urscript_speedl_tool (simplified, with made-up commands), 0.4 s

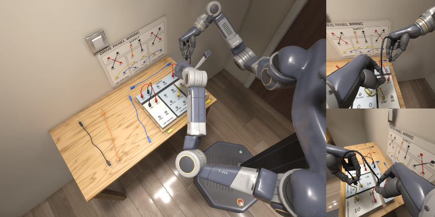R 94 732 674, -1 82 -58, -100 0 2, 1, tips 15 34 125, 16 56 126, 7 45 63, -10 43 56, -22 42 51. L 103 732 582, 38 82 43, 75 0 -66, 0, tips 15 -38 124, 16 -59 125, 7 -45 63, -10 -42 56, -22 -42 51. Base. Camera 957, -3 89 45, 100 3 0

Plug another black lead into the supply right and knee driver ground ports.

right: speedl(in_tool([-0.144, 0.052, 0.092, -0.01, -0.07, -0.01]), a=5)
right: rq_move(255)
right: set_thumb([-0.002, 0.005, -0.003])
right: set_index([0.002, -0.003, -0.003])
right: set_middle([0.000, 0.000, 0.000])
right: set_ring([0.000, 0.000, 0.000])
right: set_little([0.000, 0.000, 0.000])
left: speedl(in_tool([-0.075, -0.074, 0.140, 0.01, -0.11, 0.01]), a=5)
left: rq_move(255)
left: set_thumb([0.000, 0.000, 0.000])
left: set_index([0.000, 0.000, 0.000])
left: set_middle([0.000, 0.000, 0.000])
left: set_ring([0.000, 0.000, 0.000])
left: set_little([0.000, 0.000, 0.000])
set_base([0.000, 0.000, 0.000])
